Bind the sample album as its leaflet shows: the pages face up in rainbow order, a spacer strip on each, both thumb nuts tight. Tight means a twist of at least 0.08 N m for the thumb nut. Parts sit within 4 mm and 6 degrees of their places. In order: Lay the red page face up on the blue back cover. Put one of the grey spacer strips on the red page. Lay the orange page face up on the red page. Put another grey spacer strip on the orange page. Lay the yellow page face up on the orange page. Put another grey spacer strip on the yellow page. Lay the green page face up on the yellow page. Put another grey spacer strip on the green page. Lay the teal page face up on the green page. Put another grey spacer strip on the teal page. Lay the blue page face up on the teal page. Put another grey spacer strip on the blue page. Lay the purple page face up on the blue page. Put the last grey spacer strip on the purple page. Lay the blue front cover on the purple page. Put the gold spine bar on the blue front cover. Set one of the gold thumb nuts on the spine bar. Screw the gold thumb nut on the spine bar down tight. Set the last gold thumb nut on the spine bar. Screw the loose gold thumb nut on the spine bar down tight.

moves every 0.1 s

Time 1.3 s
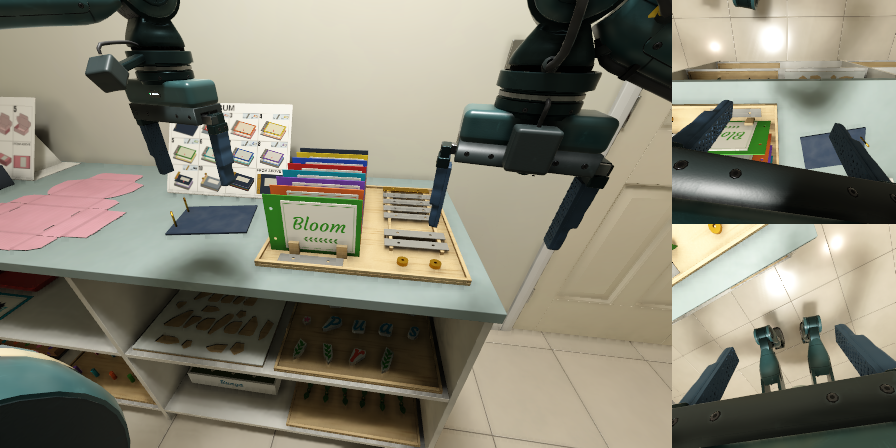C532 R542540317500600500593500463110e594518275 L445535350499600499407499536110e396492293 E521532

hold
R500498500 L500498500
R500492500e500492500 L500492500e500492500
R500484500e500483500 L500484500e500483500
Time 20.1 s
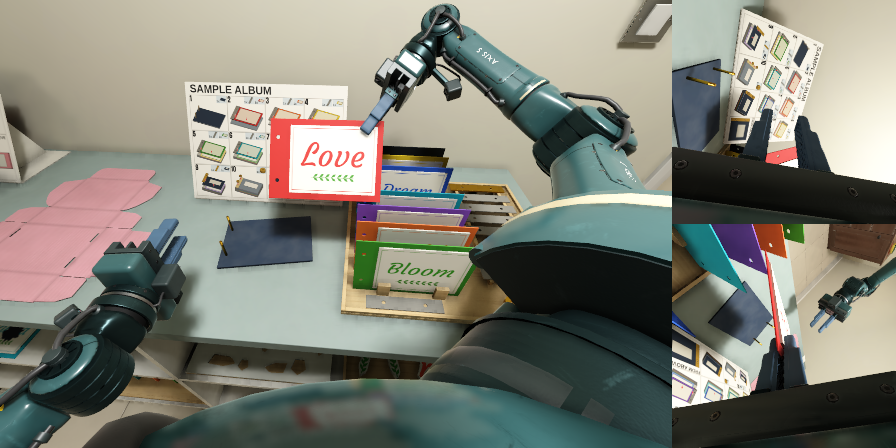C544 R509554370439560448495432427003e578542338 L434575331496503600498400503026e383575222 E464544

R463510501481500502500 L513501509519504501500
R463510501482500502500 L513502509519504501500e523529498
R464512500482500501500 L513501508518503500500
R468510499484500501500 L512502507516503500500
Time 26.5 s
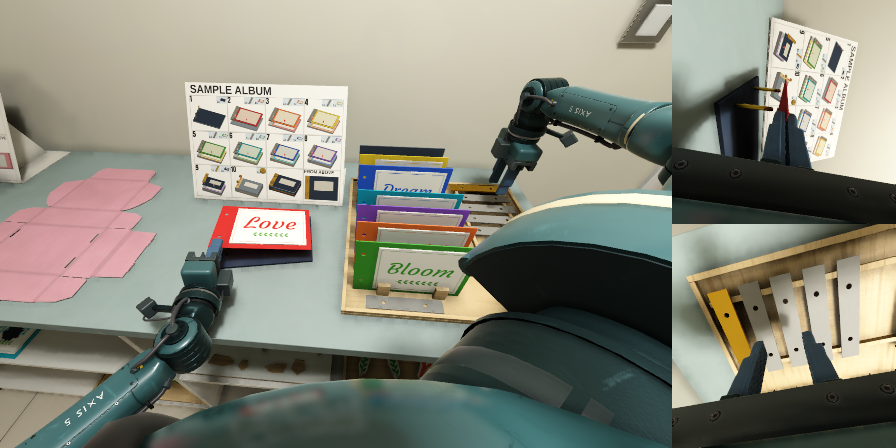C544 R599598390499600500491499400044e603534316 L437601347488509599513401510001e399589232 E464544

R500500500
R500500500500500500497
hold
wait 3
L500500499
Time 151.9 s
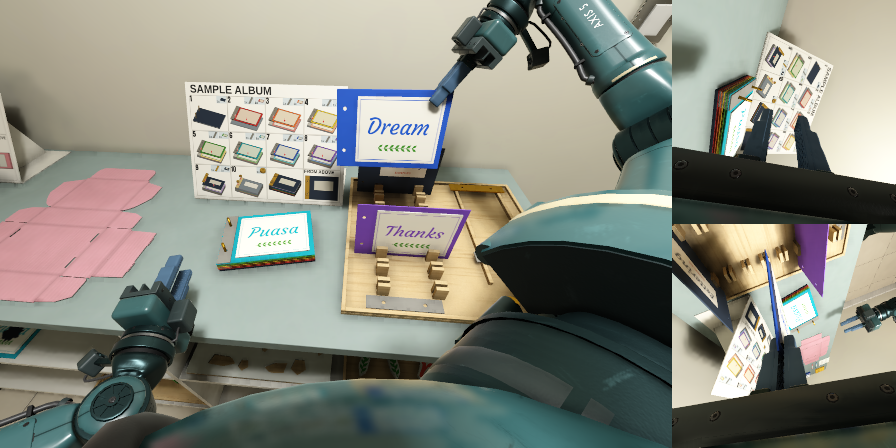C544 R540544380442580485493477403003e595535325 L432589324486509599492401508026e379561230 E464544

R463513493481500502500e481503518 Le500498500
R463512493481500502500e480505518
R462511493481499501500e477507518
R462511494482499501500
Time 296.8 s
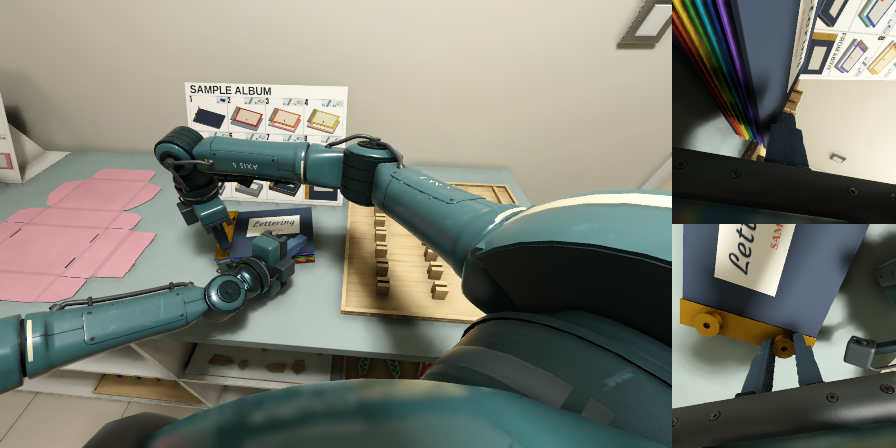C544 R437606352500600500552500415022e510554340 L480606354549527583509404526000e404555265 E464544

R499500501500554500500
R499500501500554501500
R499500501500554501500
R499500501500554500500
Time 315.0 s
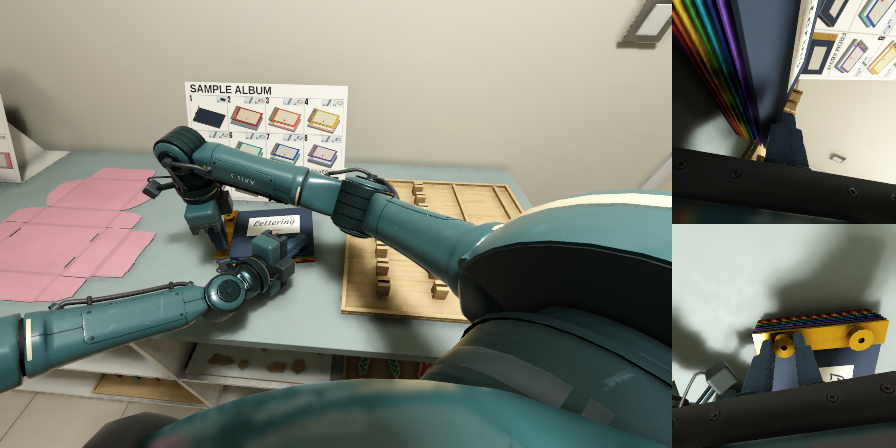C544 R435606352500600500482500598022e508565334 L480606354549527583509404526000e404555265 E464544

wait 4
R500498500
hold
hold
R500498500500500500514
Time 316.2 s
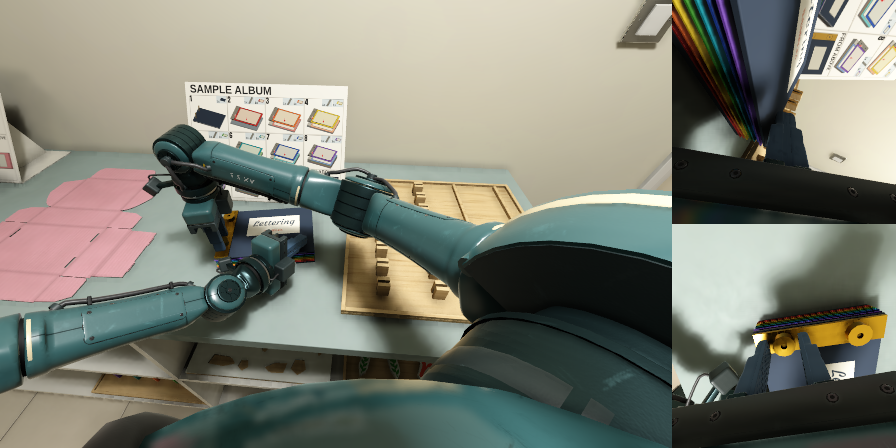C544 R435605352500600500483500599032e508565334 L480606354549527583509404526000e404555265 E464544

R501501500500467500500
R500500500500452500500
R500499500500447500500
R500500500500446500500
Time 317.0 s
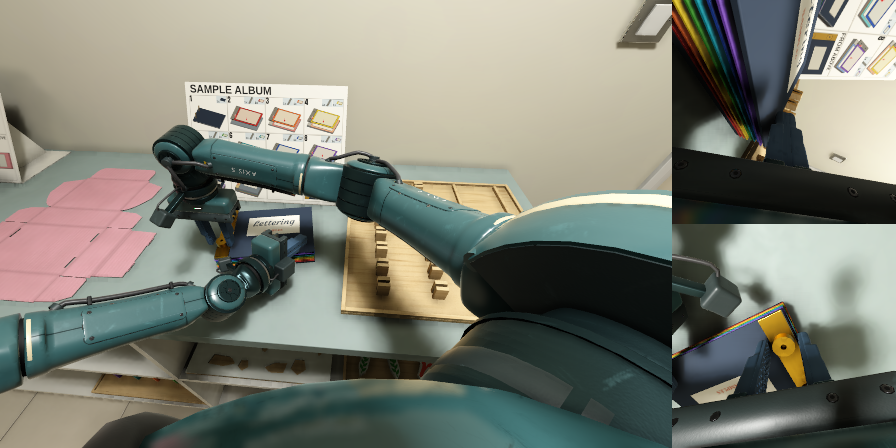C544 R436605351500600501400500502032e509559337 L480606354549527583509404526000e404555265 E464544

R500500500500446500500
R499500500500446500500
R500500500500446500500
R501501500500446500500
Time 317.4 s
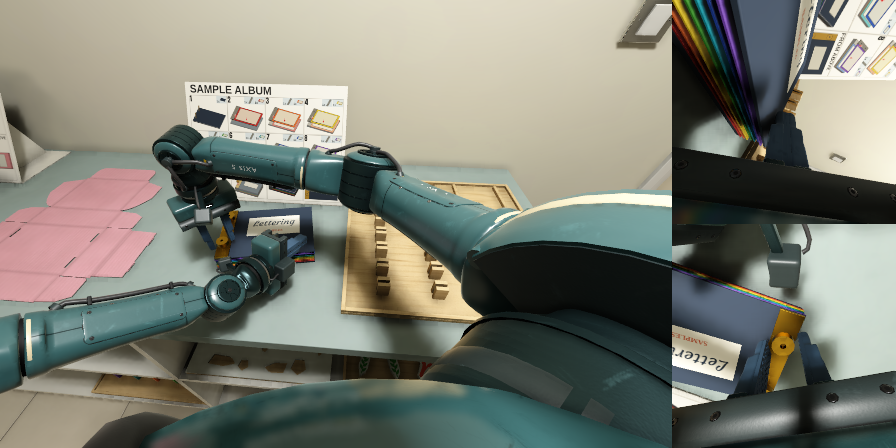C544 R436605351500600500428500431032e510556339 L480606354549527583509404526000e404555265 E464544

R500500500500446500500
R500500501500446500500
R500500501499446500500e500498500
R500500501499446500500
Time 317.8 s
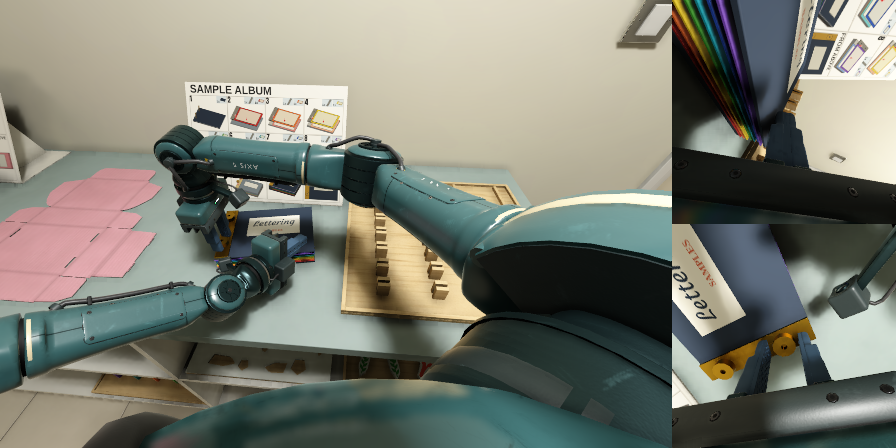C544 R437606351500600500498500400032e510554339 L480606354549527583509404526000e404555265 E464544

R500500499500446500500
R500500500500446500500
R500500500500446500500
R500500500500446500500
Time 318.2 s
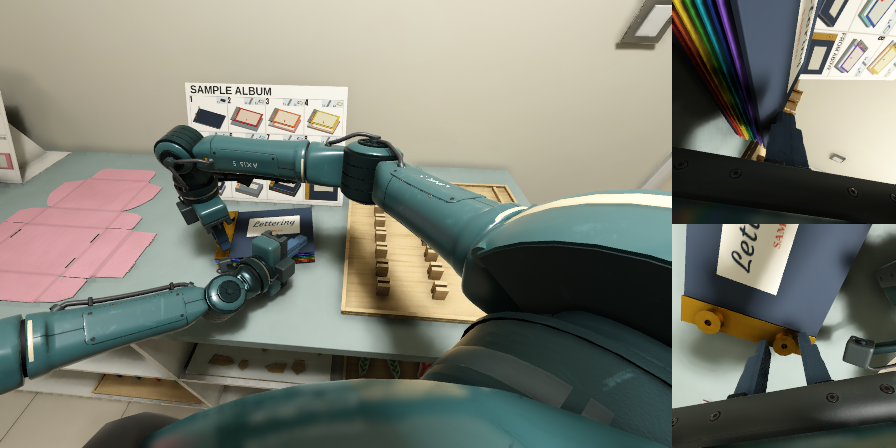C544 R437606352500600499569500428032e510553340 L480606354549527583509404526000e404556265 E464544

R500500500500446500500
R500500501500446500500
R500500501500446500500
R500500500500446500500
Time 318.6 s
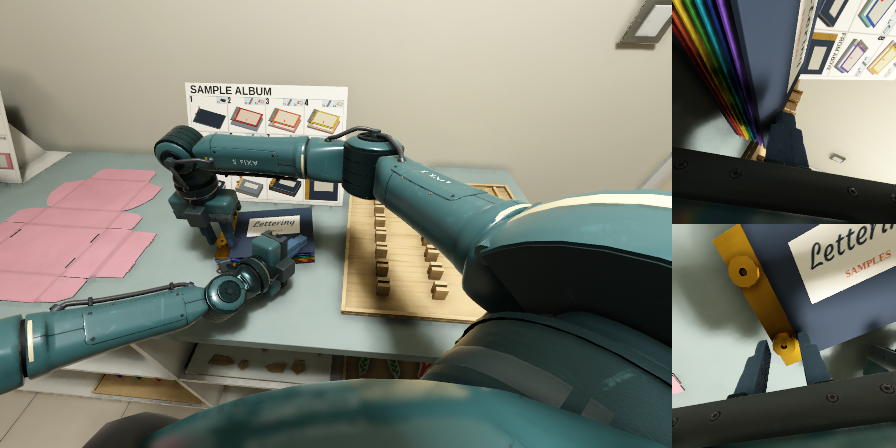C544 R437606352500600500600500498032e511551340 L480606354549527583509404526000e404556265 E464544

R500500500500446500500
R500500500500446500500
R500500500500446500500
R500500500500457500500
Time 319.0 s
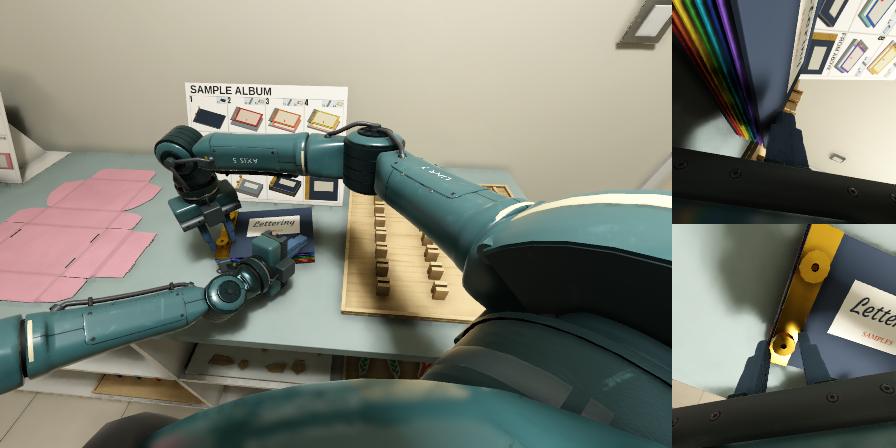C544 R436606352500600500572500569032e511549341 L480606354549527583509404526000e404556265 E464544

R500501500500478500500
hold
hold
R500500500
hold
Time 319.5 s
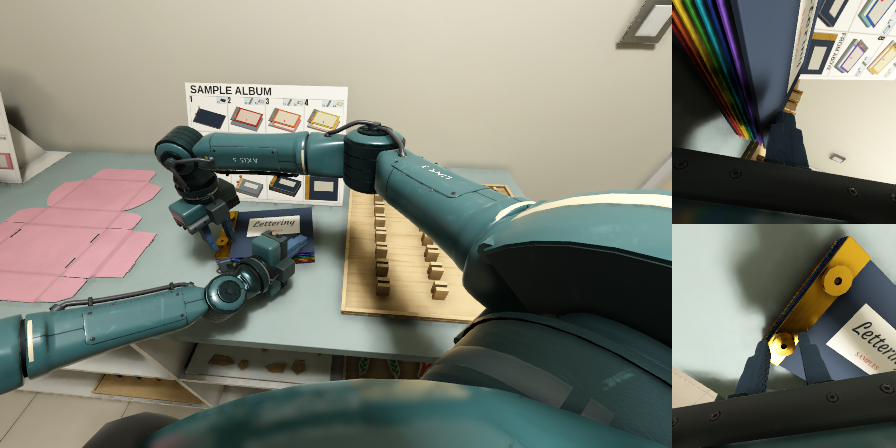C544 R436606352500600500558500582032e511549341 L480606354549527583509404526000e404556265 E464544

hold
R500501500
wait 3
R500500501500500500482
hold
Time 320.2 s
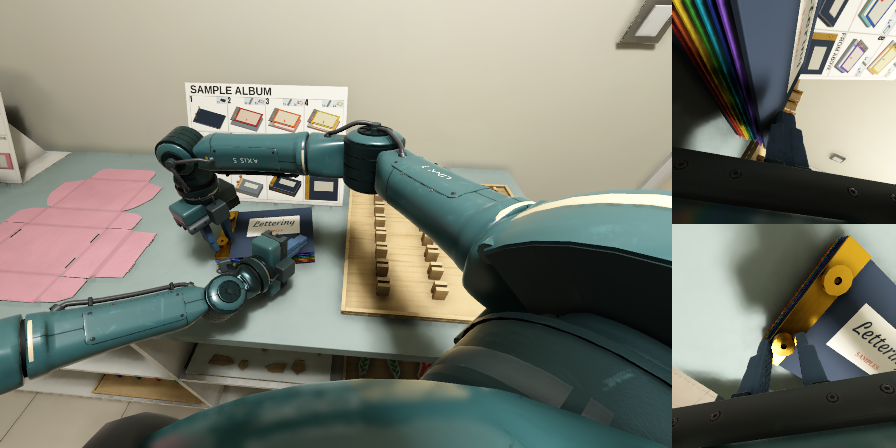C544 R436606352500600500558500582023e511549341 L480606354549527583509404526000e404556265 E464544

hold
R500500500
R500500500500512500500
R500500500500532500500
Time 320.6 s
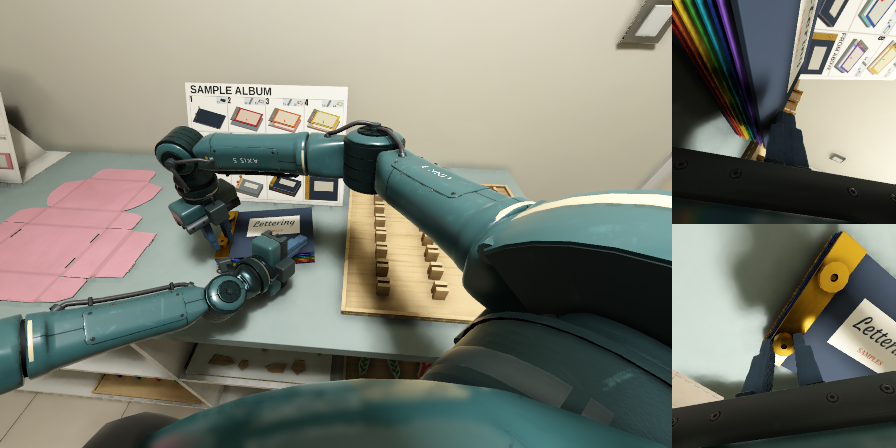C544 R436606352500600500567500574022e511549341 L480606354549527583509404526000e404556265 E464544

R500500500500547500500e499506499
R500500500500552500500
R500500500499554500500
R500500500499554500500
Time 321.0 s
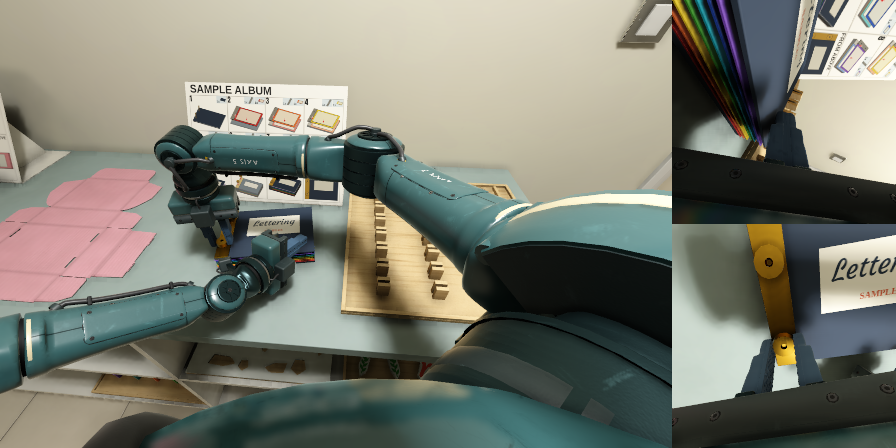C544 R436606352500600500600500507022e511550340 L480606354549527583509404526000e404555265 E464544

R500500500500553500500
R500500500500553500500
R500500500500554500500
R500500500500554500500
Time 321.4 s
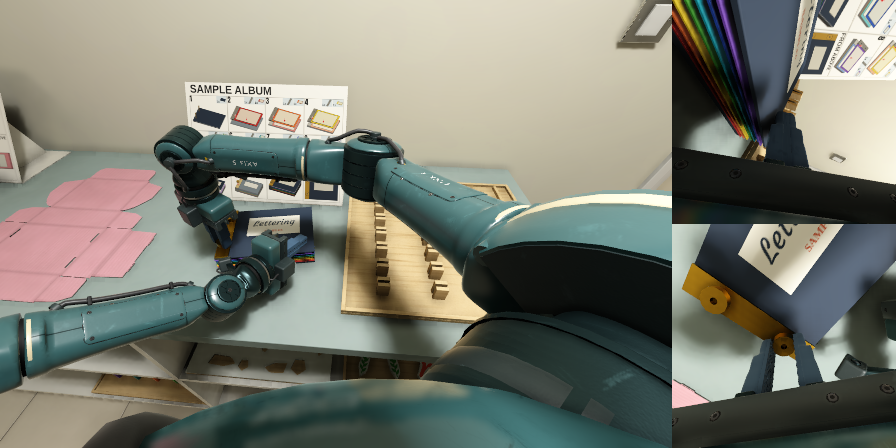C544 R437606352500600500576500436022e511552340 L480606354549527583509404526000e404555265 E464544

R500500500500553500500
R500500500500553500500
R500500500500554500500e499509497
R500500500500554500500
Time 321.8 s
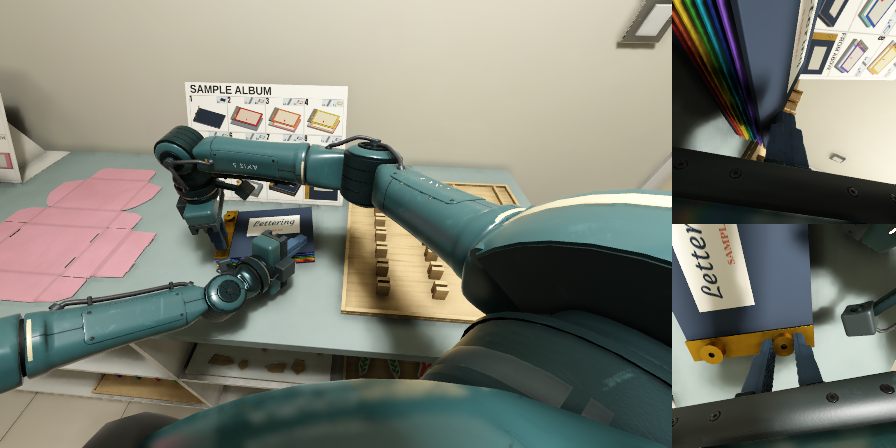C544 R437606351500600500509500400022e510554339 L480606354549527583509404526000e404555265 E464544

R500500500500553500500
R500500500500553500500
R500500500500553500500
R500500500500554500500
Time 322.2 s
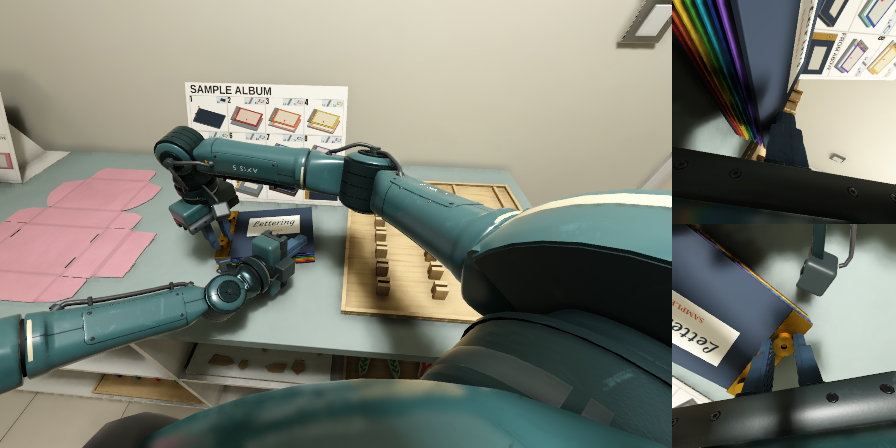C544 R437606351500600500437500422022e510557338 L480606354549527583509404526000e404555265 E464544

R500500500500554500500
R500500500500553500500
R500500500500554500500
R500500500500555500500
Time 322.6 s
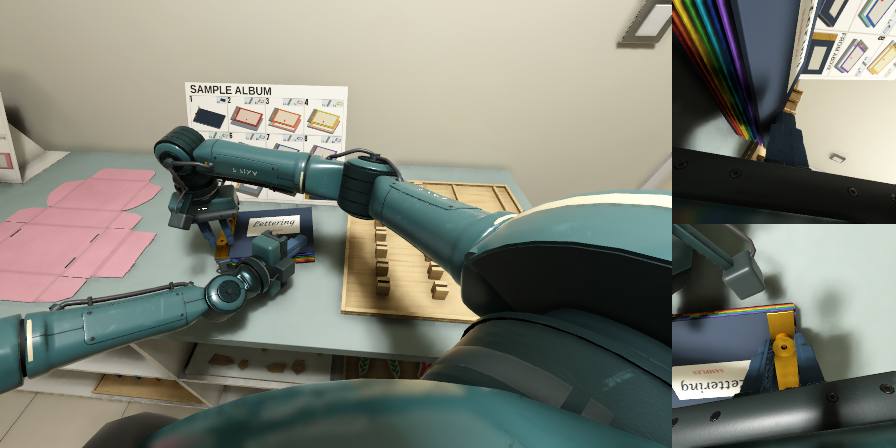C544 R436606351500600500401500487024e510559338 L480606354549527583509404526000e404555265 E464544

R500500501500555500500
R500500500500555500500
R500500500500543500500
R500500500500522500500
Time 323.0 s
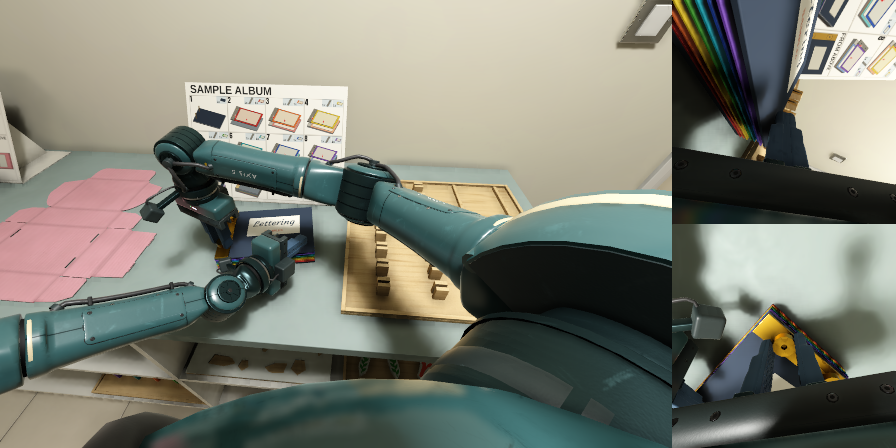C544 R435606351500600500414500550024e509561337 L480606354549527583509404526000e404555265 E464544

R500500501500507500500
hold
hold
R500500500500501500514
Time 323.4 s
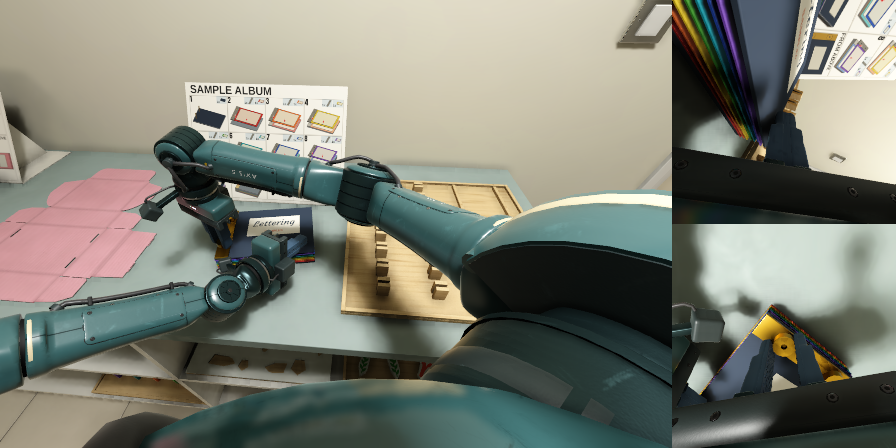C544 R435606351500600500415500552024e509561337 L480606354549527583509404526000e404555265 E464544

R500500500500501500512
hold
hold
R500494501 L497497496
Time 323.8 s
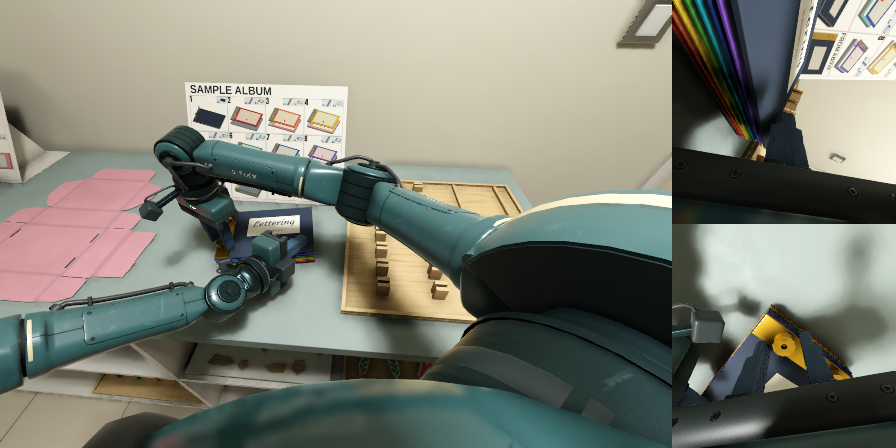C544 R435606351500600500415500553036e509561337 L480606354549527583509404526000e404555265 E464544

R500483501 L494487490
R505471502500498500500 L488479481500500500514
R514465504500494500505e513480512 L482477471500500500513
R526466508500489500506e526473518 L477479464500500500526
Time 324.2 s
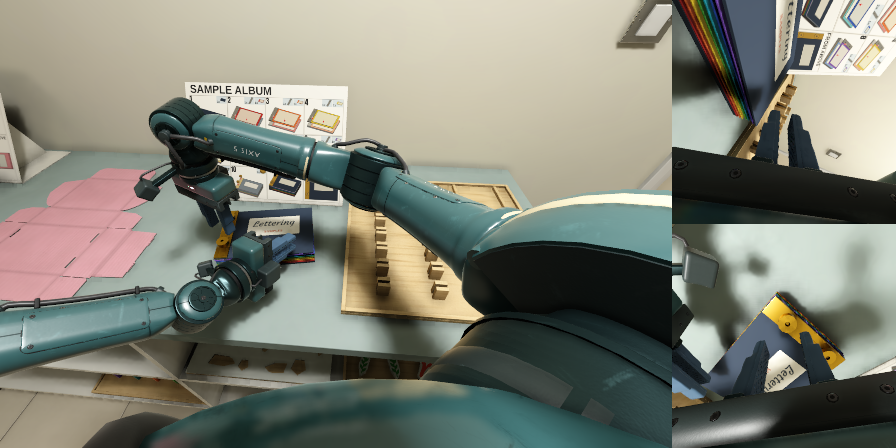C544 R439593352500600501412499548041e511556339 L474598344549527583509404526013e397547261 E464544

R536471511500485500500e538470520 L475482462
R541477512500483500503e542474517 L476485461500500500529
R542480513499483500500e542481512 L477486461
R541481514499483499504e539485508 L480487465500500500519
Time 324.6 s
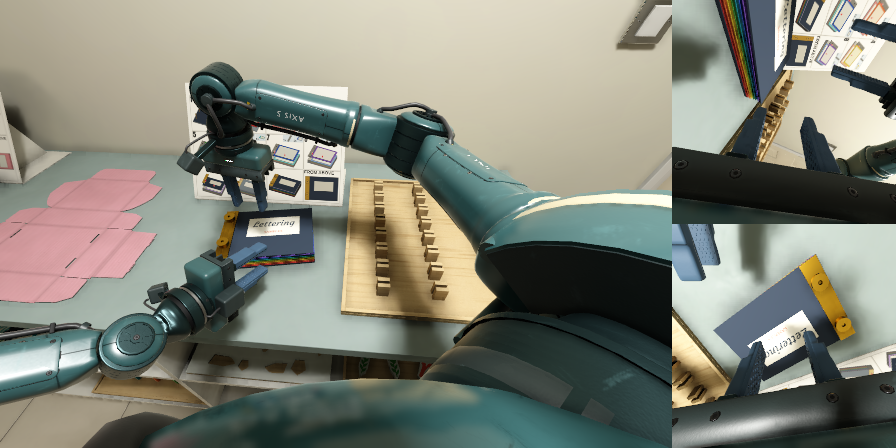C544 R456584357499600501403499525048e528546346 L464592328548527583509404526044e384539249 E464544

R541482513500482499500e539481506 L484489472
R537484511500484499500e534480504 L490493482
R530487509500488500500 L496496492
R519493506499493500500
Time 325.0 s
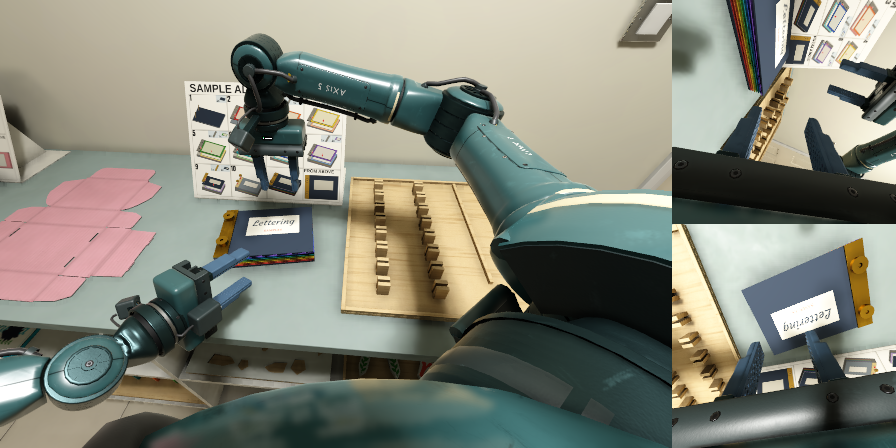C544 R471577361499600501400499505049e542538348 L460588322548527583509404526050e379535241 E464544

R508497502499497500500
R501500500500499499504
hold
hold
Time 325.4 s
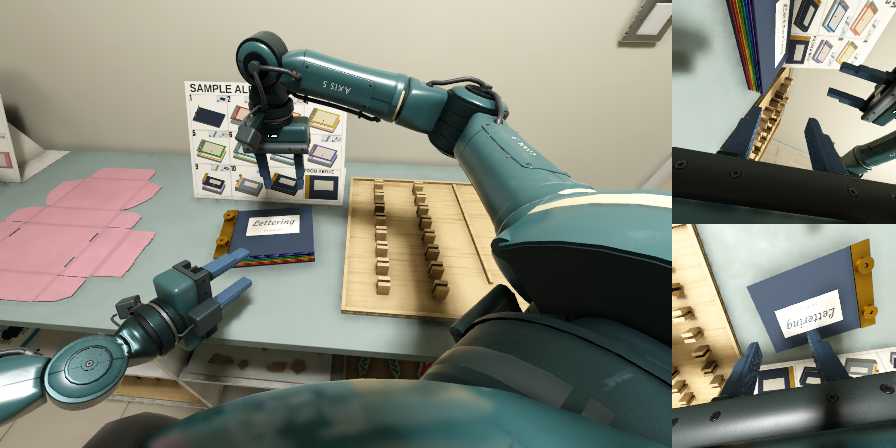C544 R472577362500600500400500503053e544538348 L460588322548527583509404526050e379535241 E464544

hold
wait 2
R500500500500500500503
hold
R500500500500500500494
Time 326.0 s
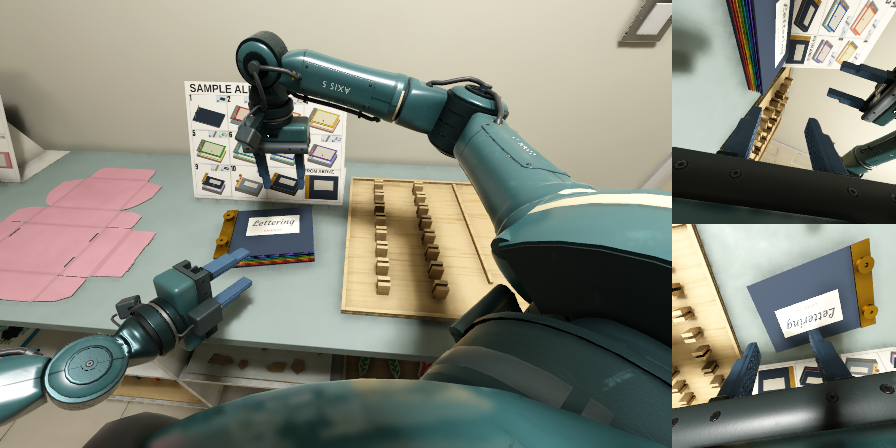C544 R472577362500600500400500503056e544538348 L460588322548527583509404526050e379535241 E464544

hold
hold
hold
hold
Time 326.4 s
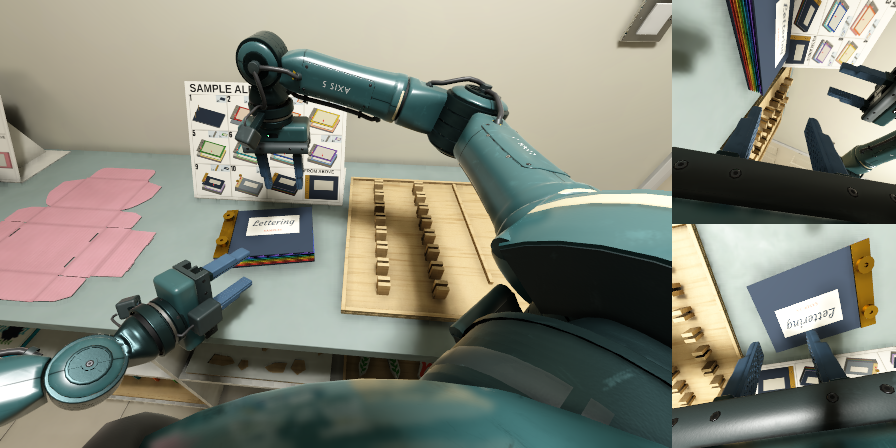C544 R472577362500600500400500503050e544538348 L460588322548527583509404526050e379535241 E464544

hold
hold
hold
hold
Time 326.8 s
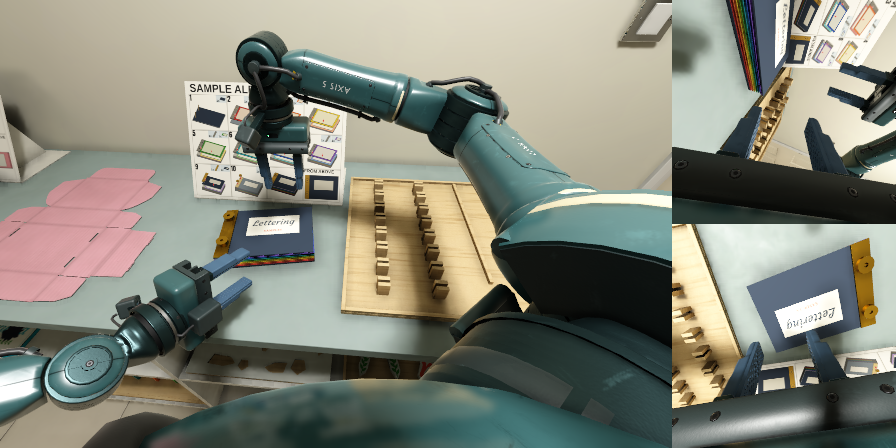C544 R472577362500600500400500503050e544538348 L460588322548527583509404526050e379535241 E464544

done
